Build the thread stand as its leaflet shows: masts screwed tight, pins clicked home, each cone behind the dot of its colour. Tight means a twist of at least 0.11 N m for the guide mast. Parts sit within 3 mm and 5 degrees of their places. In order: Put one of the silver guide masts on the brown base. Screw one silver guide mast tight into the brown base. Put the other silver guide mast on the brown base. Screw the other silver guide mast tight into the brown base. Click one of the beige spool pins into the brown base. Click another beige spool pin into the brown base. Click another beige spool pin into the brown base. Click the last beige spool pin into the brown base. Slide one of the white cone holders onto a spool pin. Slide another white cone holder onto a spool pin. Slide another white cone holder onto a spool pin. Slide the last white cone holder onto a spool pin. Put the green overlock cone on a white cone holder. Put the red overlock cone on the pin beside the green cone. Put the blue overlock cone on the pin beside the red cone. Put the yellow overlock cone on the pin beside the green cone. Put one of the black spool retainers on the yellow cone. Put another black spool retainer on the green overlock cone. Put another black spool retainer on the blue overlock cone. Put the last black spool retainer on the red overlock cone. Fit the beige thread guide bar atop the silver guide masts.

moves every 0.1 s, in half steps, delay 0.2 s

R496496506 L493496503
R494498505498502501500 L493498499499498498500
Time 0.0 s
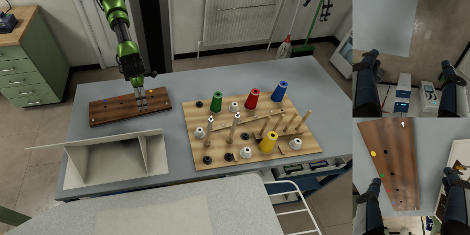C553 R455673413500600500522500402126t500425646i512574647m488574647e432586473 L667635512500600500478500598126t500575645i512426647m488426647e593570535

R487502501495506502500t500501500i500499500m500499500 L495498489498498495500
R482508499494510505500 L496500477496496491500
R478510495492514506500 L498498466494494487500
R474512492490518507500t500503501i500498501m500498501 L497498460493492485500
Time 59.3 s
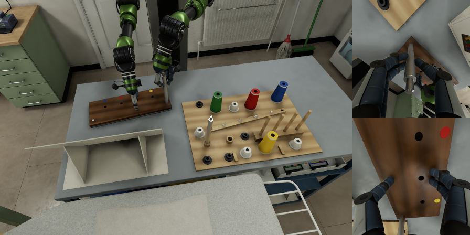C553 R443695424500600500478500598073t500455645i512545646m488545646e437619525 L482663421500600500438500421011t500515646i512488647m488487647e528610514

L501500502500518500500i500506500
L501500502500550500500t500492497i500506497m500507497
L499498503500582500500t500483493i500511494m500514494
L499498503500600500500t500477489i500516491m500518492
L497498503500606500500t500480491i500513494m500515494
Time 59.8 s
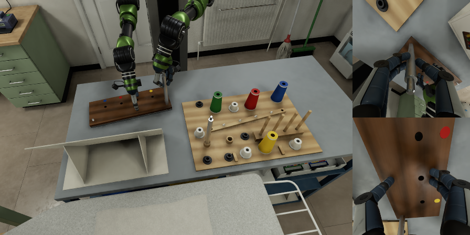C553 R443695424500600500478500598073t500455645i512545646m488545646e437619525 L482663422500600501427501431008t500515645i512491647m488489646e529610512

L500498504501606502500t500480490m500515493
L499498507501606502500t500479490i500514493m500516493
L501496506501606502500
L501496506501606502500
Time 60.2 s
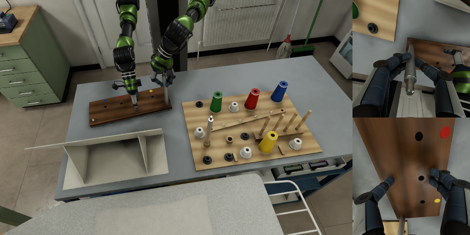C553 R443695424500600500478500598073t500455645i512545646m488546646e437619525 L482663421501600500401501484006t500514644i512492646m488490646e528606504

L501496506501606502500
L501496506501606502500
L503496507502606499500
L503496507502606499500
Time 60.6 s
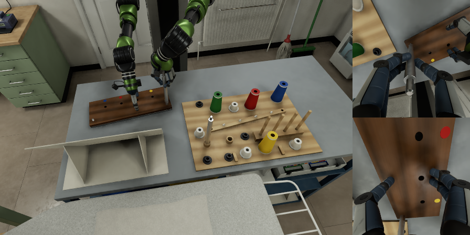C553 R443695424500600500478500598073t500455645i512545646m488546646e437619525 L481663422500600500410500543005t500513644i512492646m488490646e525599495

L503496507502606499500
L503496507502588499500
L505496506502556499500
hold
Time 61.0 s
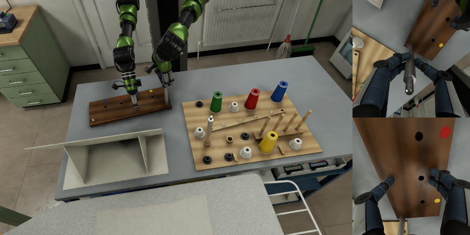C553 R443695424500600500478500598073t500455645i512545646m488546646e437619525 L481663422500600500451500587005t500513644i512492646m488489646e520589486

Lt500481491m500518492
hold
hold
Lt500490496i500508497m500509497
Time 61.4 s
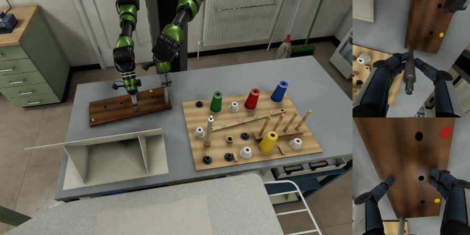C553 R443695424500600500478500598073t500455645i512545646m488546646e437619525 L481663422500600500467500594005t500512644i512491646m488489646e519587484

Lt500500499i500501500m500501500
Lt500501500i500499500m500499500
Lt500503500i500498500m500498500
Lt500504500i500497499m500497499
Lt500508500i500490499m500492499
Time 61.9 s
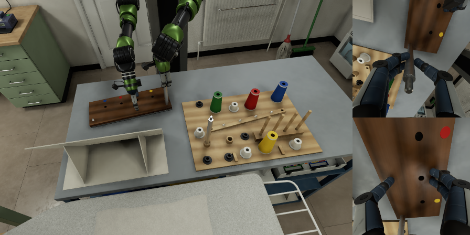C553 R443695424500600500478500598073t500455645i512545646m488546646e437619525 L481663423500600501467499594011t500515644i512488647m488486647e519587484

Lt500511501i500484499m500487499
Li500484499m500487500
Li500492500m500494500
Li500499500
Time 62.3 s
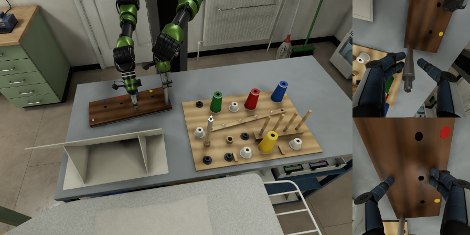C553 R443695424500600500478500598073t500455645i512545646m488545646e437619525 L482663423500600501466500594035t500525645i512473646m488473646e519587484

L500500500500478500500t500501500i500502501m500501500
L500500500500442500500
L500500500500406500500
L500500500498384501500
